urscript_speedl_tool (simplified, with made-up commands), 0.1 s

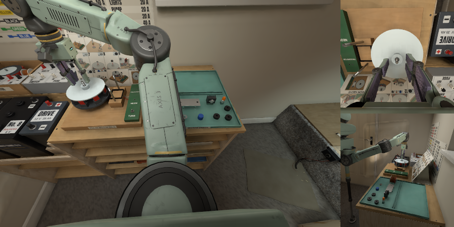R -381 306 428, 0 100 0, -100 0 -5, 42. Base. Head -3 52. Camera 468, 0 78 62, 100 0 0

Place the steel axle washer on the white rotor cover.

speedl(in_tool([0.027, -0.102, -0.062, 0.00, 0.00, 0.00]), a=5)
rq_move(175)
set_base([0.000, 0.000, 0.00])
set_head([0.00, 0.00])
